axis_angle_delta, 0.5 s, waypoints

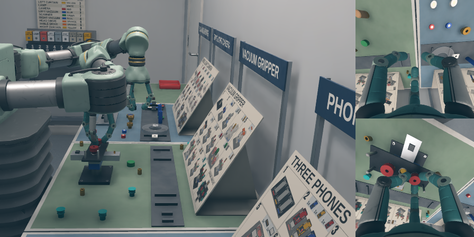R 356 65 110, 0 0 -100, 15 99 0, 20, tips 0 -18 147, 16 9 146, -16 9 146. L 467 325 149, 0 0 -100, -44 90 0, 35, tips 0 25 147, 23 -13 146, -22 -13 146. Base. Camera 504 -1087 523, 8 96 -28, 100 -7 4

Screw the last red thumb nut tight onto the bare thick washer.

right position: 0.0 0.0 0.5; rotation: 0.00 0.00 1.00 18.1; gripper: 2.9; thumb: 0.0 -0.4 0.0; index: 0.4 0.3 0.0; middle: -0.4 0.2 0.0
left position: 0.0 0.0 0.0; gripper: 3.6; thumb: 0.0 0.0 0.0; index: 0.0 0.0 0.0; middle: 0.0 0.0 0.0
base: 0.0 0.0 0.0
